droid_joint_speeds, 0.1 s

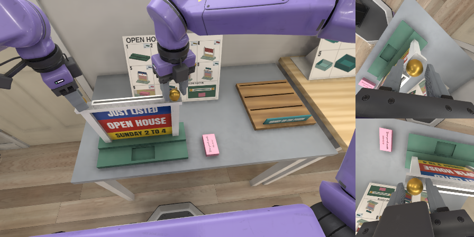R joints 140 18 59 97 109 92 13, 445 -31 1038, 0 0 -100, -35 94 0, 44. L joints 143 55 55 112 -26 -109 22, 443 239 1038, 0 0 -100, 87 50 0, 44. Torso joints 680. Base. Head -6 56. Camera 121 -7 1384, 56 -6 -83, -10 -99 0

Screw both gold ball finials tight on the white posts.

[-0.14, 0.07, 0.15, -0.01, -0.18, 0.11, -1.98, 0.53, 0.39, -0.24, -0.49, 0.00, 0.09, 0.34, 1.71, 0.53, -0.002, 0.000, 0.000, 0.00, 0.00, 0.00]
